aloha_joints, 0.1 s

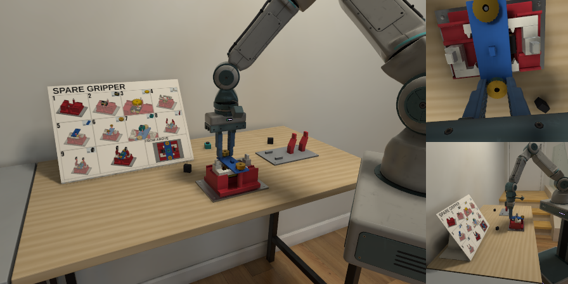R joints 33 41 35 112 -38 39 -116, 529 -44 90, 0 0 -100, 61 80 0, 25. Torso joints 552. Base. Camera 172 670 415, 46 -82 -34, -87 -49 1
[0.574, 0.721, 0.620, 1.954, -0.662, 0.679, -2.027, 0.23, 0.552, 0.000, 0.000, 0.000]

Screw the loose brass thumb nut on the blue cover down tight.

[0.476, 0.681, 0.489, 1.956, -0.532, 0.631, -1.598, 0.00, 0.552, 0.000, 0.000, 0.000]
